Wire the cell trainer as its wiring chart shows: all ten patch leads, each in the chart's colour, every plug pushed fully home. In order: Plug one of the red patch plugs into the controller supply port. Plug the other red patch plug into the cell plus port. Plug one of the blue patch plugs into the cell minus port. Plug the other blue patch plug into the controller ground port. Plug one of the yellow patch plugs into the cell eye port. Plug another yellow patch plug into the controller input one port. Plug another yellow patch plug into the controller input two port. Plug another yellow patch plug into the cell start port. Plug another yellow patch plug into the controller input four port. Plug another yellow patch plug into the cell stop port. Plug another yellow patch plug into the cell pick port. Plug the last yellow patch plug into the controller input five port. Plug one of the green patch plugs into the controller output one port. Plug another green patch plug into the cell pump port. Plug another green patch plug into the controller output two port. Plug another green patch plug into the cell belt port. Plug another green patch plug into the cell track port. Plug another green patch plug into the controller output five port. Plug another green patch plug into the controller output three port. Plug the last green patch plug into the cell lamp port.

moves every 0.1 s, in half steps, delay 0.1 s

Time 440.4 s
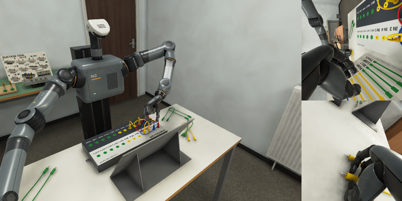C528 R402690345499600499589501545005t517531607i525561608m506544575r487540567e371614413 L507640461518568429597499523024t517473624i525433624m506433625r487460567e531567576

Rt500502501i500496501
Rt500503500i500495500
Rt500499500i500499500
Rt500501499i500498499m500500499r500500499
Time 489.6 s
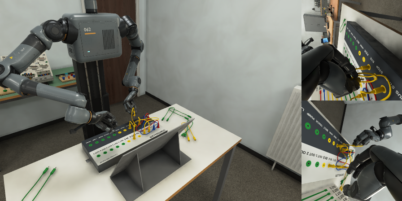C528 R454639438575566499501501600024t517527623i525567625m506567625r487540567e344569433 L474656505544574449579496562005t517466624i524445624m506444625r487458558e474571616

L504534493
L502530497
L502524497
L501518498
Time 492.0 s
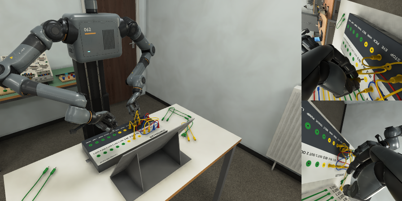C528 R454639438575567498501501600024t517527623i525567625m506567625r487540567e344569433 L481652491541581459579490560004t517466624i524445624m506444625r487458558e495576603

L501532498
L499532502
L495530504
L492528509
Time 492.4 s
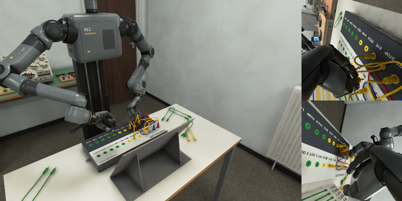C528 R454639438575567498501501600024t517527623i525567625m506567625r487540567e344569433 L482659491541581459579490560004t517466624i524445624m506444625r487458558e494579601

L487524518
L485522524
L488518523
L487516520
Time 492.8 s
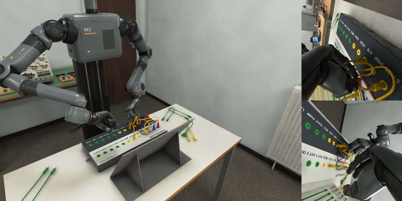C528 R454639438575567498501501600024t517527623i525567625m506567625r487540567e344569433 L479664494541581459579491560004t517466624i524445624m506444625r487458558e490580602

L492512516
L495510511
hold
hold
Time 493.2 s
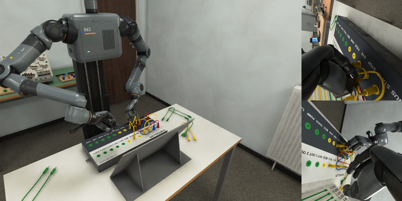C528 R454639438575567498501501600024t517527623i525567625m506567625r487540567e344569433 L477666497541581459579490560004t517466624i524445624m506444625r487458558e487580604

hold
L496486502
L493470503501500498500
L492458505
L491452504
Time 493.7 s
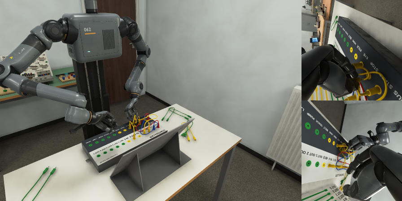C528 R454639438575567499501501600024t517527623i525567625m506567625r487540567e344569433 L477663498541581459579490560004t517466624i524445624m506444625r487458558e487578605

L491448499500498500500
L493448496
L496448495
L497446498
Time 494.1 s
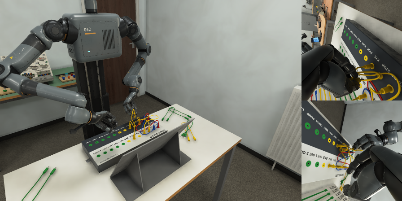C528 R454639438575566498501501600024t517527623i525567625m506567625r487540567e344569433 L475652498542581460579489561004t517466624i524445624m506444625r487458558e488575608

L497446498
L494448494
L491458488
L488466478
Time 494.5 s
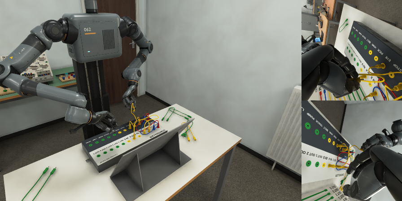C528 R454639438575567499501501600024t517527623i525567625m506567625r487540567e344569433 L474640497542581460579489561004t517466624i524445624m506444625r487458558e492571609

L489482465
L490496452
L490504447
L492506448
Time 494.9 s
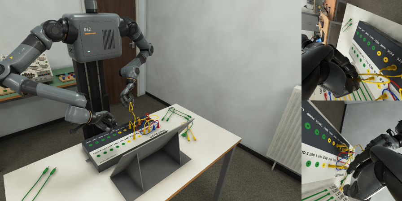C528 R454639438575566498501501600024t517527623i525567625m506567625r487540567e344569433 L472636490542581460579489561004t517466624i524445624m506444625r487458558e492576604

L496518460
L498532473
L499542486
L502548497
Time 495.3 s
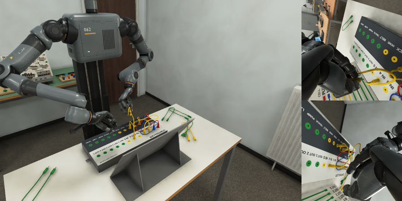C528 R454639438575567498501501600024t517527623i525567625m506567625r487540567e344569433 L470640481542581460579489561004t517466624i524445624m506444625r487458558e492584596

L503546499
L500538500
L500528500
L502522501
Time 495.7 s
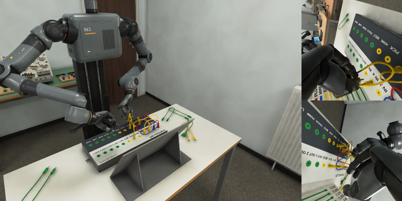C528 R454639438575567498501501600024t517527623i525567625m506567625r487540567e344569433 L471650480542581460579489561004t517466624i524445624m506444625r487458558e490586594

L502512501
hold
hold
L506500506
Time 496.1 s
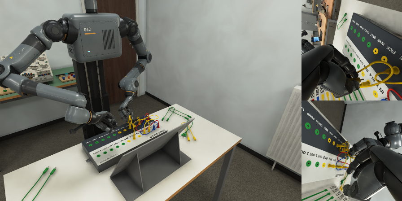C528 R454639438575567498501501600024t517527623i525567625m506567625r487540567e344569433 L471653480542581459579490561004t517466624i524445624m506444625r487458558e489587594

L512500512
L517504518500502500500
L518506520
L516508524
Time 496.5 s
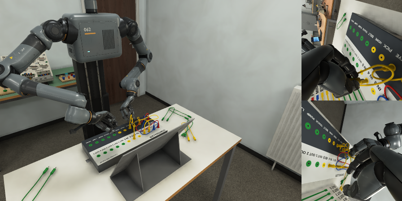C528 R454639438575566499501501600024t517527623i525567625m506567625r487540567e344569433 L473653482542581459579489560004t517466624i524445624m506444625r487458558e491585595

L513508524
L512508526
L509508527
L507512528
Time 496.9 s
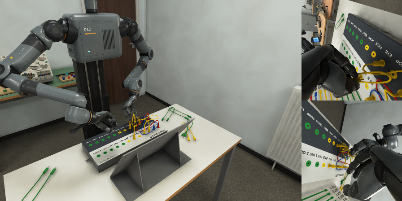C528 R454639438575567499501501600024t517527623i525567625m506567625r487540567e344569433 L476655488541581459579490560004t517466624i524445624m506444625r487458558e492581599

L502514527
L499516528
L499518525
L497522520
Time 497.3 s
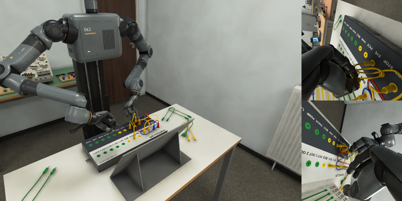C528 R454639438575567499501501600024t517527623i525567625m506567625r487540567e344569433 L477658494541581459579490560004t517466624i524445624m506444625r487458558e490578603

L497526517
L495524511
L496522510
L497516505
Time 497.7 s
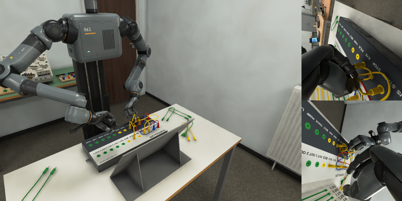C528 R454639438575567498501501600024t517527623i525567625m506567625r487540567e344569433 L476663497542581459579490560004t517466624i524445624m506444625r487458558e487579605

L498512503
hold
hold
hold
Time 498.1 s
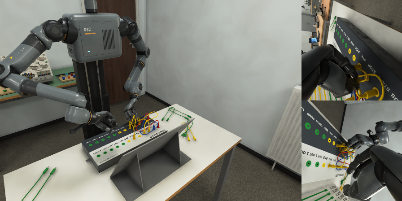C528 R454639438575566498501501600024t517527623i525567625m506567625r487540567e344569433 L476665498542581459579489560004t517466623i524446624m506444625r487458558e486579605

L504504498504500500500
L505508496510502504500
L503510495511502505500
L505510496511500505500
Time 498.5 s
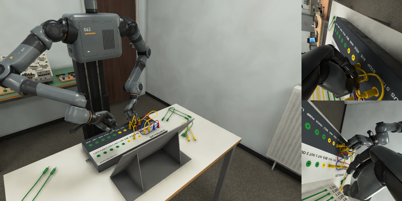C528 R454639438575566498501501600024t517527623i525567625m506567625r487540567e344569433 L476666498541583462580488559004t517466623i524446624m506444625r487458558e489580603

L498508499508500502500m500504498
L494504501t501492498i500503499
L489504503m500505498r500500499
L487502502t501490497i500504499
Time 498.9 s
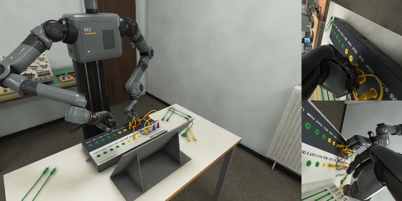C528 R454639438575567498501501600024t517527623i525567625m506567625r487540567e344569433 L476667497539586466580486558004t517466623i524446624m506444625r487458558e492580600

L487500499m500505498
R500500500 L487498499m500505498
L488500500
L491500499
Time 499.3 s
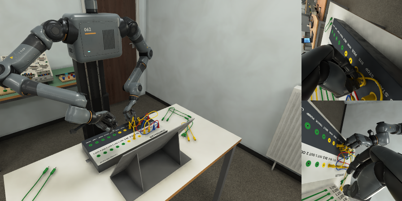C528 R454639438575567498501501600024t517527623i525567625m506567625r487540567e344569433 L474667498539586466580486558003t518466624i524447624m506445625r486458557e490581601

L497500498
L504498498
L511496497
L514496497
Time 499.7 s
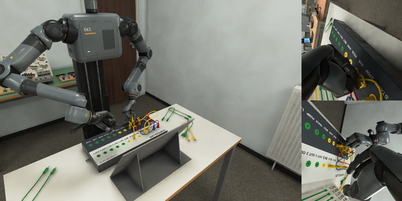C528 R454639438575566498501501600024t517527623i525567625m506567625r487540567e344569433 L473667498539586466580486558002t518466624i524448624m506445625r486458557e490581601

L511498497t500493498i500501499m500504498
L508498498
hold
L503498499i500501500r500500501
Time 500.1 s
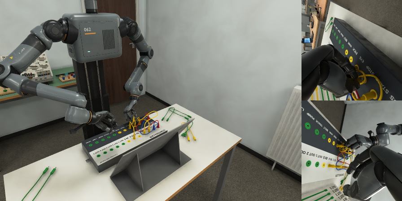C528 R454639438575567498501501600024t517527623i525567625m506567625r487540567e344569433 L475667498539586466580486558003t518465623i524447624m506444625r486458557e492580600

hold
hold
L500500500501500503500
L500502500501498506500
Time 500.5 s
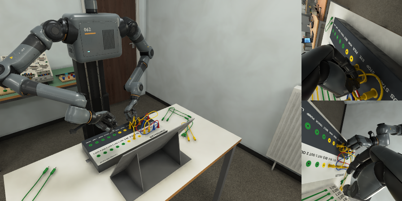C528 R454639438575567498501501600024t517527623i525567625m506567625r487540567e344569433 L476666497539586466580486558003t518465623i524447624m506444625r487458558e493580600

L498502499500498507500
L498502499502498508500
L499502497503498507500
L499502497501498506500
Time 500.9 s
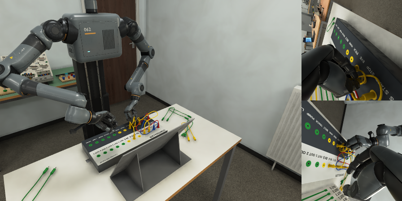C528 R454639438575567498501501600024t517527623i525567625m506567625r487540567e344569433 L475667498535588467580490559003t518465623i524447624m506444625r487458558e495579599

hold
L500500500501500503500
Lt500492498i500502499m500505498
Lt500493498m500504498
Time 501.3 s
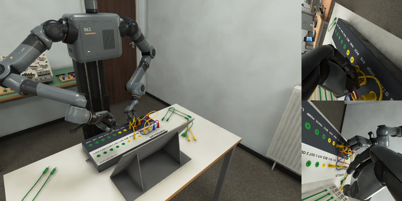C528 R454639438575567498501501600024t517527623i525567625m506567625r487540567e344569433 L475667497533589468580492559003t518465623i524447624m506444625r487458558e496579599

hold
Li500501500
L499502497
hold
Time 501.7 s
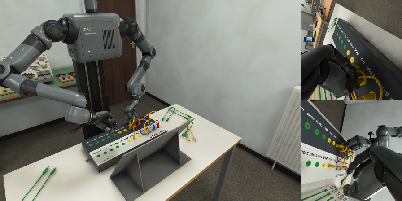C528 R454639438575567498501501600024t517527623i525567625m506567625r487540567e344569433 L475667497533589468580492559003t518465624i524447624m506445625r487458558e497579599

L501504498
Lt500491498i500502499m500505498
L500506500t500490497r500500499
hold
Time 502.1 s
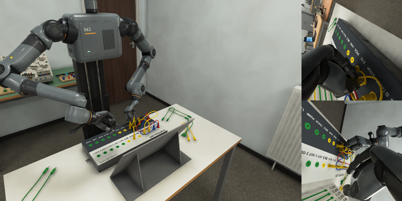C528 R454639438575566498501501600024t517527623i525567625m506567625r487540567e344569433 L475667497533589468580492559003t518466624i524448624m506445625r487458558e497579598

L500508500m500505498
L500510500
L502512501
L502514501
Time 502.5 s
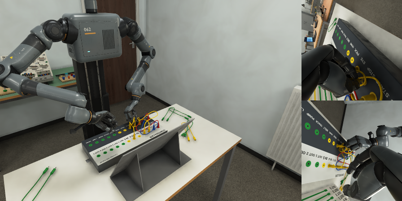C528 R454639438575566498501501600024t517527623i525567625m506567625r487540567e344569433 L475667497533589467580492559002t518465624i524448623m506445625r486458557e496579598

hold
L502514501
hold
hold
L502508501
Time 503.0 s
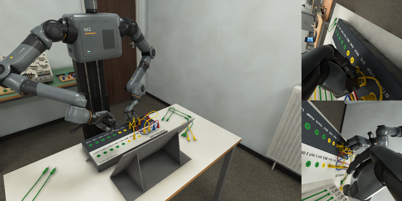C528 R454639438575566498501501600024t517527623i525567625m506567625r487540567e344569433 L475667497533589467580493559002t517466624i524448623m506445625r486458557e496579598

L502504501e494502501
L502500501
L498496503
hold
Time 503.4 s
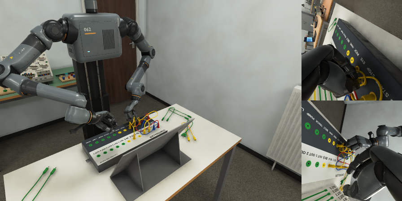C528 R454639438575566498501501600024t517527623i525567625m506567625r487540567e344569433 L475667497533589468580492559003t518465624i524448624m506445625r486458557e495579599

Lt500493498i500501500m500504498
hold
Lr500500501
hold
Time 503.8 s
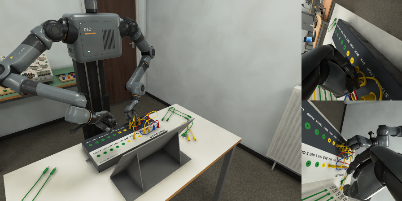C528 R454639438575567498501501600024t517527623i525567625m506567625r487540567e344569433 L475667498533589468580492559003t518466624i524447624m506445625r486458557e495579599

hold
hold
hold
hold
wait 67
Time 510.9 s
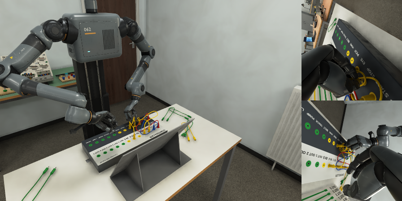C528 R454639438575567498501501600024t517527623i525567625m506567625r487540567e344569433 L475667498533589468580492559003t518466624i524447624m506445625r486457558e495579599

hold
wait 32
L503498499502500504500
L506498499506498509500
L507500500507498511500
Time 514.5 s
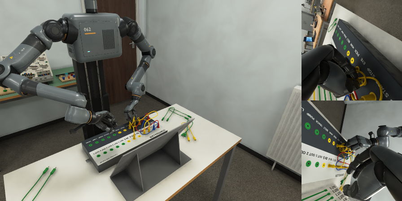C528 R454639438575566498501501600024t517527623i525567625m506567625r487540567e344569433 L475667497531590469580493559003t518465624i524447624m506444625r486457558e496579599

L508500498505498510500
L506500499503498507500
hold
hold
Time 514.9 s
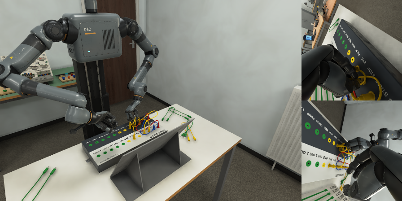C528 R454639438575567498501501600024t517527623i525567625m506567625r487540567e344569433 L476667497526593473580496560003t518465624i524447624m506444625r486457558e502577596

hold
hold
hold
hold
hold
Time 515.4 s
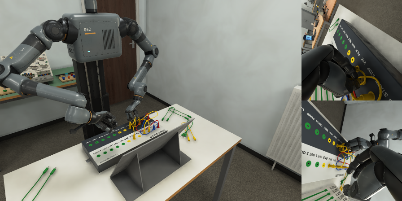C528 R454639438575567498501501600024t517527623i525567625m506567625r487540567e344569433 L476667497526593473580496560003t518465624i524447624m506444625r486457558e502577596

hold
hold
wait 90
L498502499
hold
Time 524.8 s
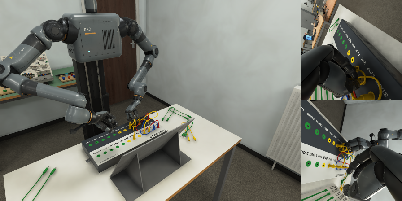C528 R454639438575567498501501600024t517527623i525567625m506567625r487540567e344569433 L476667497526593473580496560003t518465623i524447624m506444625r486457558e502577596

L500502500
hold
L501502498
L501506498
L500508500
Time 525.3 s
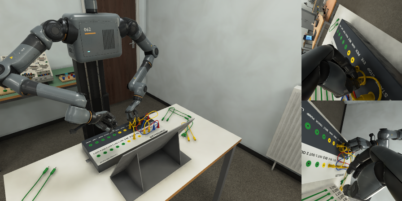C528 R454639438575567498501501600024t517527623i525567625m506567625r487540567e344569433 L476667497526593473580496560003t518465624i524448624m506444625r486457558e502577596

L502510501t500492498m500505498
L502510501t500491497i500502499r500500499
L501508498t500490497m500506497
hold
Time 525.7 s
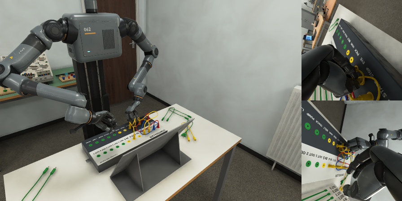C528 R454639438575566498501501600024t517527623i525567625m506567625r487540567e344569433 L476668497526593473580496560003t518465623i524448624m506444625r486457558e501578596

hold
R503500507504508500500
R506502513510514499500
R508504517515520495500
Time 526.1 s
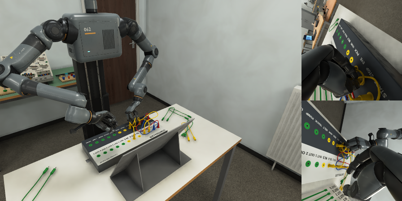C528 R455639439575567498504500600024t517527623i525567625m506567625r487540567e343569434 L476668497526593473580496560002t518465623i524448624m506444625r486457557e501578596

R511506521518526494500
R510508522519528495500
R509508524519526495500
R510508525519526495500
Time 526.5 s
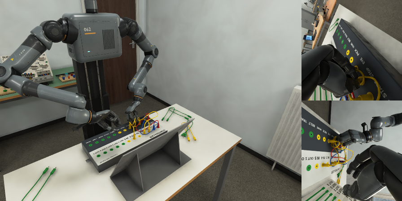C528 R457640443576565493521487597024t517527623i525567625m506567625r487540567e341572439 L476668497526593473580496560002t518465623i524448624m506444625r486457557e501578596

R511508523518528494500
R511508523518528494500
R510508525519526495500
R511506523519526495500
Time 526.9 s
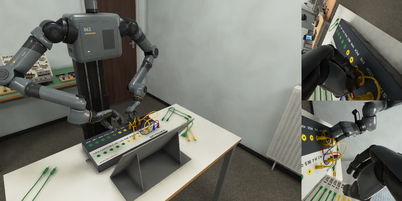C528 R459642448576564486539473588024t517527623i525567625m506567625r487540567e338576446 L476668497526593473580496560002t518465623i524448624m506444625r486457557e501578596

R511506523519526495500
R511504523517526496500
R511504523517528496500
R511506523519528495500e495518542
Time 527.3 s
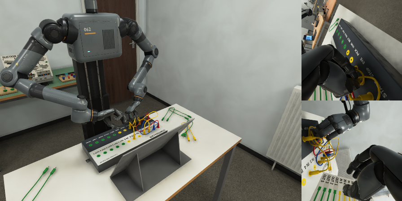C528 R461643453574564480554460574024t517527623i525567625m506567625r487540567e336580454 L476668497526593473580496560002t518465623i524448624m506444625r486457557e501578596

R511508523519526495500
R510508525518526494500
R510506525518526494500
R510504522517524496500
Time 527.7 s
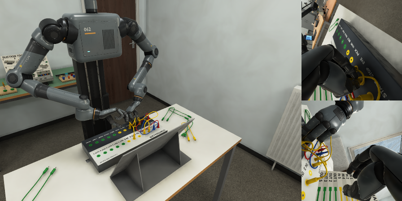C528 R463644458572565474566448555024t517527623i525567625m506567625r487540567e336585465 L476668497526593473580496560002t518465623i524448624m506444625r486457557e501578596

R508504517514520497500
R506504513511516497500
R505504508507510500500
R503502502503504499500
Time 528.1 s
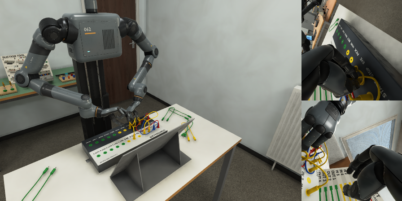C528 R465645462569566470572442538024t517527623i525567625m506567625r487540567e336588476 L476668497526593473580496560002t518465623i524448624m506444625r486457557e501578596

R502500501
hold
hold
Lt500488497i500503499m500507497
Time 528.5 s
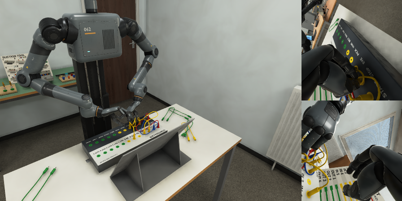C528 R465645463569566470572441536024t517527623i525567625m506567625r487540567e337589478 L476668497526593473580496560002t518465623i524448624m506444625r486457557e501578596

Lt501480493i499507497m500511495r500500501
Lt502475490i499510496m500514493
Lt502475489r500500499
L501506498r500500499
